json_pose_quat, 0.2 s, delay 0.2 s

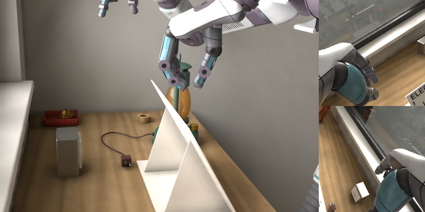R 568 -368 463, -5 7 -100, 81 58 0, 85, tips 21 -14 152, 22 129 153, 9 54 93. L 560 185 394, -5 -16 -99, -96 28 0, 10, tips 21 -43 153, 33 -73 155, 9 -73 154. Base. Camera 874 940 598, -30 -90 -30, -95 31 3
{"right": {"position": [0.568, -0.368, 0.463], "rotation": [0.038, -0.457, -0.888, -0.022], "gripper": 0.085, "thumb": [0.021, -0.014, 0.152], "index": [0.022, 0.129, 0.153], "middle": [0.009, 0.054, 0.093]}, "left": {"position": [0.560, 0.185, 0.394], "rotation": [0.067, 0.596, -0.798, 0.052], "gripper": 0.010, "thumb": [0.021, -0.043, 0.153], "index": [0.033, -0.073, 0.155], "middle": [0.009, -0.073, 0.154]}, "base": [0.000, 0.000, 0.000]}

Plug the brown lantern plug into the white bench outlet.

{"right": {"position": [0.570, -0.363, 0.455], "rotation": [0.037, -0.429, -0.902, -0.009]}, "left": {"index": [0.034, -0.073, 0.154]}}
